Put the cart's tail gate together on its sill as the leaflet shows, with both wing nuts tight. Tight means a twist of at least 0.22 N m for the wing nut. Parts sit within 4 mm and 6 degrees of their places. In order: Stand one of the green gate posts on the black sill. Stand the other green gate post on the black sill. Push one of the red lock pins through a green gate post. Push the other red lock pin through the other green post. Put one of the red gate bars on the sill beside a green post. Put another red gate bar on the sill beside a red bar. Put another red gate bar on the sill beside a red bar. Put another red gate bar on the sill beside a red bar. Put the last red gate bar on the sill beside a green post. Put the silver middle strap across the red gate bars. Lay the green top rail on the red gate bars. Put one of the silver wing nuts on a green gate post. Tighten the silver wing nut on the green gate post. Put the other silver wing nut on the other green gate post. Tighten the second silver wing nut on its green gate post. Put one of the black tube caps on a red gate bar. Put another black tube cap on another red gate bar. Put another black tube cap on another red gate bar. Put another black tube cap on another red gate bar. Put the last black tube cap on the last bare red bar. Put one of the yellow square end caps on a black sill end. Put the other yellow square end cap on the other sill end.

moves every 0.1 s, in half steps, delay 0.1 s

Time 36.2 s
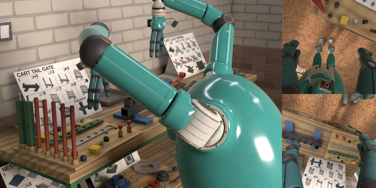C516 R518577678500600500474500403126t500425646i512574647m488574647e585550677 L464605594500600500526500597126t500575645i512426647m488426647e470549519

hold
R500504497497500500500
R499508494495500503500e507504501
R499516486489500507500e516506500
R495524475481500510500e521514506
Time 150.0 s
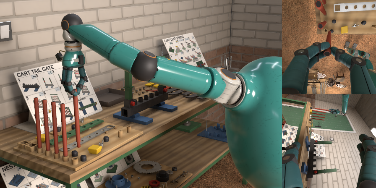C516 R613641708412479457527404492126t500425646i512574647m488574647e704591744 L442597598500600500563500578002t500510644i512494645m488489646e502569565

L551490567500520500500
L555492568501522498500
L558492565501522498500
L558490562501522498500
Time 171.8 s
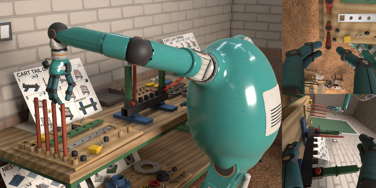C516 R558641749425479437528404498126t500425646i512574647m488574647e633588803 L429606599500600500558500582031t500525646i512477647m488476647e497558571

L500518497
L501518498t500499500m500501500
L501518498
L498514499
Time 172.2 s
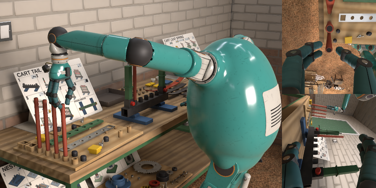C516 R558641749425479437528404498126t500425646i512574647m488574647e633588803 L429610599500600500558500582029t500524646i512478647m488477647e497559570

L497508500
hold
L500500500
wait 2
L502504501t500497499i500503499m500502499
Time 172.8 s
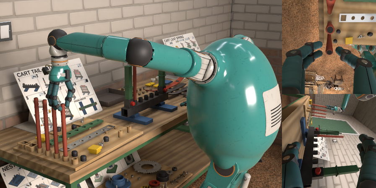C516 R558641749425479437528404498126t500425646i512574647m488574647e633588803 L429611599500600500558500582028t500523646i512478647m488478647e497559570

L503508503t500492498i500507498m500506498
L502508501t500495500i500506500m500505500
Lt500496501
Lt500497501i500503501m500503501
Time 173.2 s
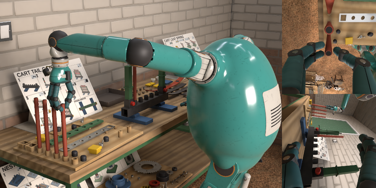C516 R558641749425479437528404498126t500425646i512574647m488574647e633588803 L429612599500600500558500582018t500518645i512483646m488482646e497559570

Lt500496500i500505500m500504500
Lt500495500i500506500m500505500
Lt500495500i500506500m500505500
Lt500495500i500505500m500505500
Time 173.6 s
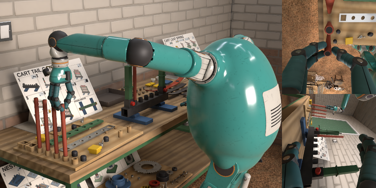C516 R558641749425479437528404498126t500425646i512574647m488574647e633588803 L429612599500600500558500582010t500514646i512488647m488486647e497559570

Lt500498499i500502499m500501499
Lt500491496i500507497m500507497
Lt500483491i500513493m500513494
Lt500479489i500516492m500516493
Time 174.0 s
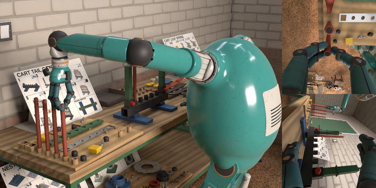C516 R558641749425479437528404498126t500425646i512574647m488574647e633588803 L429612599500600500558500582006t500512645i512490647m488488646e497559570

Lt500481490
L502498501t500481490
L502494501m500515493
L500488500i500514494
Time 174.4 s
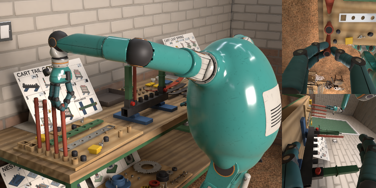C516 R558641749425479437528404498126t500425646i512574647m488574647e633588803 L429612599500600500558500582003t500510645i512491646m488489646e497559570

L499482502
L499476502
L499468502
L500464503
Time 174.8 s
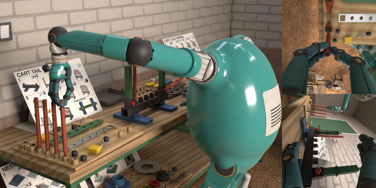C516 R558641749425479437528404498126t500425646i512574647m488574647e633588803 L429608599500600500558500582003t500510645i512492646m488489646e497559570

L506464508500504500500
L513464516500506500500
L527468537500510500500
L537476559500514500500
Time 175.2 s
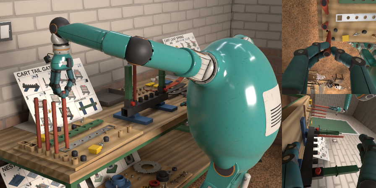C516 R558641749425479437528404498126t500425646i512574647m488574647e633588803 L431600602500600500560500580002t500510644i512493645m488489646e497558571

L545482568501516498500
L547486569501518498500
L551488570500518500500
L553486574500518500500
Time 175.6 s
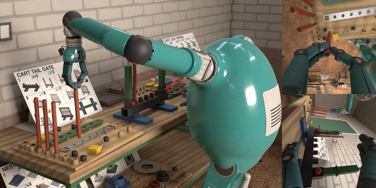C516 R558641749425479437528404498126t500425646i512574647m488574647e633588803 L441597617500600500570500571002t500510644i512493645m488489646e497557571

L550484574500518497500
L549484573500520497500
L549486579501520498500i500511495m500516493
L552486581502522501500e482480529
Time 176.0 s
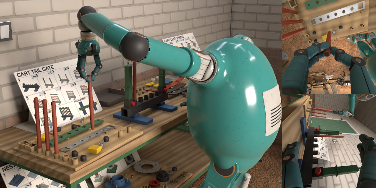C516 R558641749425479437528404498126t500425646i512574647m488574647e633588803 L452594633500600499580500561002t500510644i512493645m488489646e495555574

L551488583502524501500
L550488582500526500500
Re499502502 L550492584500530500500e474476551
L551484586502530501500
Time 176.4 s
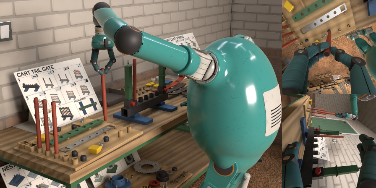C516 R558641749425479437528404499126t500425646i512574647m488574647e632588803 L463591651499600499590501544002t500510644i512493645m488489646e489551582

L553482587500530503500
L553482587500530503500e477470566
L551484586502530501500
L551486583500530500500
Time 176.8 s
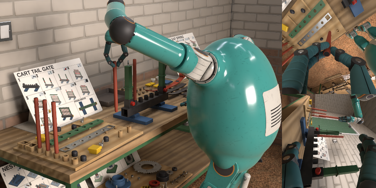C516 R558641749425479437528404499126t500425646i512574647m488574647e632588803 L474588670497600500597503523002t500510644i512493645m488489646e484545596

L551484583500530503500e489470576
L554486583500528503500
R500500500 L554486583500526503500
L550486582502524501500
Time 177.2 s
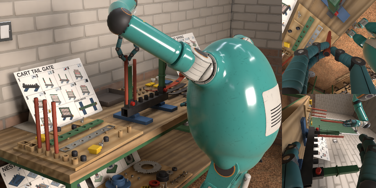C516 R558641749425479438528404498126t500425646i512574647m488574647e632588803 L486585688495600500600505501002t500510644i512493645m488489646e481539613

L546494576500516500500e507480578
L546498571500508500500
L547498566
L546504563
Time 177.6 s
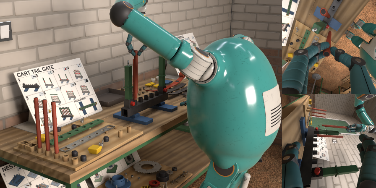C516 R558641749425479437528404498126t500425646i512574647m488574647e633587803 L496583705494600501599506490002t500510644i512493645m488489646e483534630

L546502563e518488566
L545500565
L536500560
L525498554
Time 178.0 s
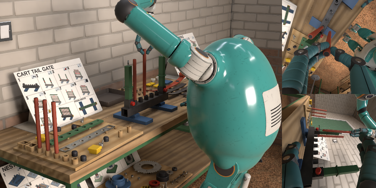C516 R558641749425479438528404498126t500425646i512574647m488574647e632588803 L506584719495600500599505490002t500510644i512493645m488489646e486532646

L503498544
L484498536
L470500530e505506519
L466500526
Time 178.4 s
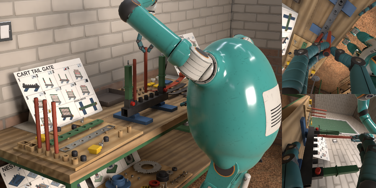C516 R558641749425479437528404498126t500425646i512574647m488574647e632588803 L505584728495600501599505491002t500510644i512493645m488489646e489533655

L471502520i500510496m500517493
L480506515
L491504508
L499504502
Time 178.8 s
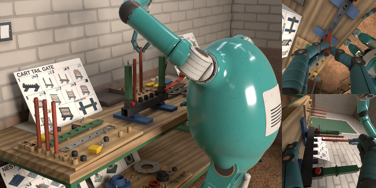C516 R558641749425479437528404499126t500425646i512574647m488574647e632588803 L500584732495600501599505491002t500509644i512493646m488488646e489535659

hold
hold
hold
L502500501
L502502501m500518492
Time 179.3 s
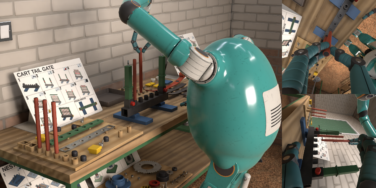C516 R558641749425479437528404498126t500425646i512574647m488574647e632588803 L500585732495600501599505491002t500509644i512493646m488488646e489535659

L500506500
L498508499
L498508499
L500506500
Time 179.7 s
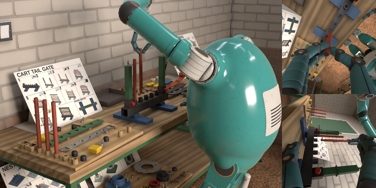C516 R558641749425479437528404498126t500425646i512574647m488574647e632588803 L500586732495600501599505490002t500509644i512493646m488488646e489536659

L500508503
L500508503
L500508500
L500506500
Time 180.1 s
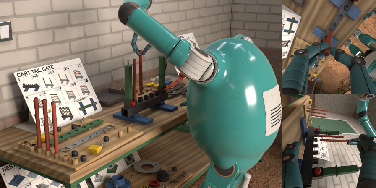C516 R558641749425479437528404498126t500425646i512574647m488574647e632588803 L500588733495600501599505491002t500509644i512493646m488488646e488536659

L499506502500500503500
L499506502
L500506500
hold
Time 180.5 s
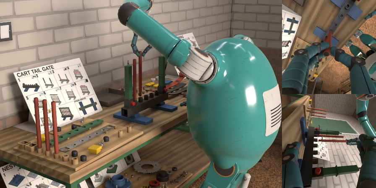C516 R558641749425479437528404498126t500425646i512574647m488574647e632588803 L500589733493600501599507491002t500509644i512493646m488488646e488537659

hold
hold
L501500498
L501502498
L501502498
